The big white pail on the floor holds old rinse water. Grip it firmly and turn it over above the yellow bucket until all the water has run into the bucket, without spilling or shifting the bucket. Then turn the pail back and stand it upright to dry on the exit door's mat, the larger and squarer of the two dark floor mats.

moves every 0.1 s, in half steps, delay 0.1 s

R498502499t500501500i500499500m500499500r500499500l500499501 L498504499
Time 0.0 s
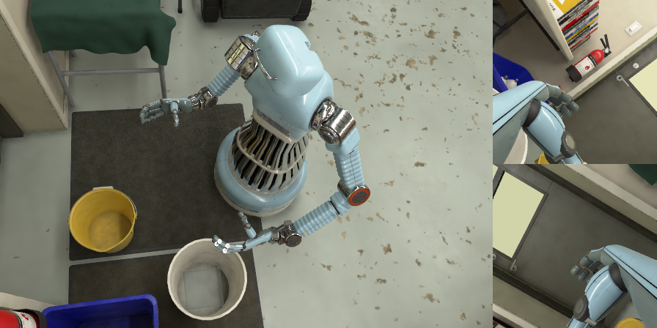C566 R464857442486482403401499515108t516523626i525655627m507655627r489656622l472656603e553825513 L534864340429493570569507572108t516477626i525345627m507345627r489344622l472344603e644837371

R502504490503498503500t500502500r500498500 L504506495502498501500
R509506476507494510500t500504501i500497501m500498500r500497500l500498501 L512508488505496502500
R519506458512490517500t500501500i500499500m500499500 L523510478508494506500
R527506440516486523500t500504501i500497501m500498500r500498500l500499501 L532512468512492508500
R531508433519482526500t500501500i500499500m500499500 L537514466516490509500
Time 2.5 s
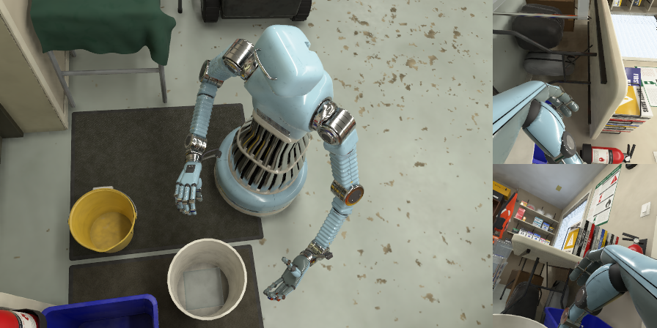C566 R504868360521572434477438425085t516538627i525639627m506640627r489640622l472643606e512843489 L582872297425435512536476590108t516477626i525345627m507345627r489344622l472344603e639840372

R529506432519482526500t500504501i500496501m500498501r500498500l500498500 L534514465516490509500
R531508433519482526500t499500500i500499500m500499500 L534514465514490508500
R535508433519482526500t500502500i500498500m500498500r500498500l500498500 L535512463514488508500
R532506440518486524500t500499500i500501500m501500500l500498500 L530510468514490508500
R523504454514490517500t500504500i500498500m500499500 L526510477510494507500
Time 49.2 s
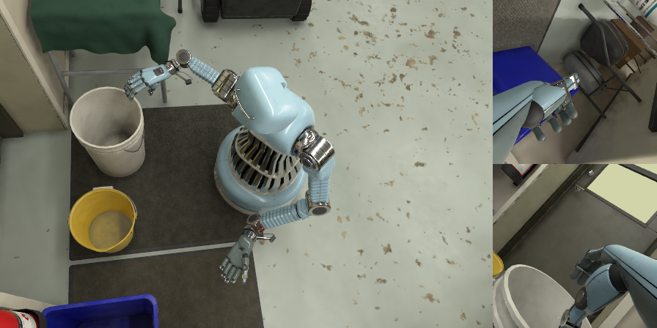C566 R439889490462590478428456446090t516535627i525642627m507642627r489643622l473645607e543870485 L545903307474414456539449577000t566366567i524377613m505371620r486379615l466395597e623877371

R519438493502500496500
R515456491
R506480492
R500496496498498499500
R498502499
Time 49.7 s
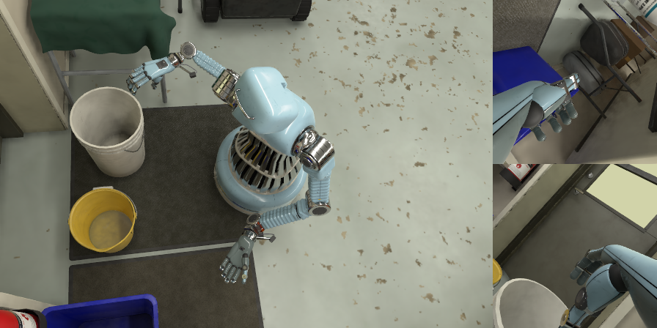C566 R443876488464591480427459446090t516535627i525642627m507642627r489643622l473646607e548867488 L545903307474414456539449577000t566366567i524377613m505371620r486379615l466395597e623877371

R500504500500500500500
hold
hold
hold
hold
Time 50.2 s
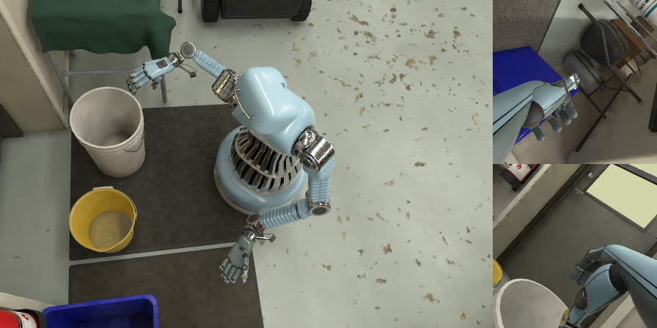C566 R443876488464591479427459446090t516535627i525642627m507642627r489643622l473646607e548866488 L545903307474414456539449577000t566366567i524377613m505371620r486379615l466395597e623877371

hold
hold
hold
hold
hold
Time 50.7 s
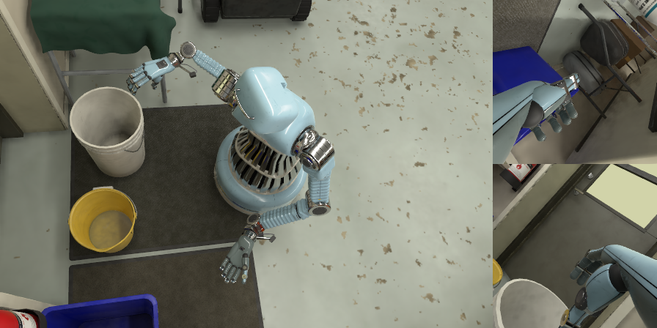C566 R443876488464591479427459446090t516535627i525642627m507642627r489643622l473646607e548866488 L545903307474414456539449577000t566366567i524377613m505371620r486379615l466395597e623877371

hold
hold
hold
hold
hold
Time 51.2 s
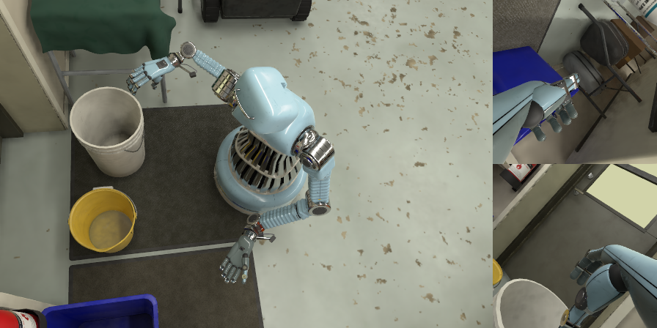C566 R443876488464591479427459446090t516535627i525642627m507642627r489643622l473646607e548866488 L545903307474414456539449577000t566366567i524377613m505371620r486379615l466395597e623877371

done
